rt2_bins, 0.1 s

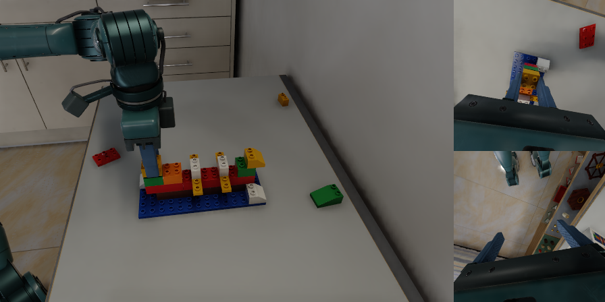R 351 -34 286, 0 0 -100, 0 100 0, 110. L 433 450 96, 0 1 -100, -83 56 0, 30. Base. Camera 799 272 463, -54 52 -66, 68 73 2

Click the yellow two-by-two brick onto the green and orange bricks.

0 128 128 128 128 128 128 0 128 128 126 128 128 128 205 128 128 128
